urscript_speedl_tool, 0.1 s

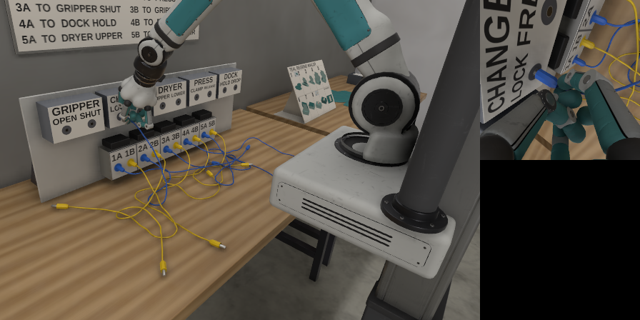R -295 363 939, -40 87 30, 21 40 -89, 27, tips 0 29 98, 8 -2 144, 16 22 108, -4 7 144, 14 5 119. Base. Camera 593, 4 45 89, 100 -9 0

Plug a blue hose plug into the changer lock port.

speedl(in_tool([-0.027, -0.029, 0.007, 0.00, 0.00, 0.00]), a=5)
rq_move(234)
set_thumb([0.000, 0.000, 0.000])
set_index([0.000, 0.000, 0.000])
set_middle([0.000, 0.000, 0.000])
set_ring([0.000, 0.000, 0.000])
set_little([0.000, 0.000, 0.000])
set_base([0.000, 0.000, 0.00])
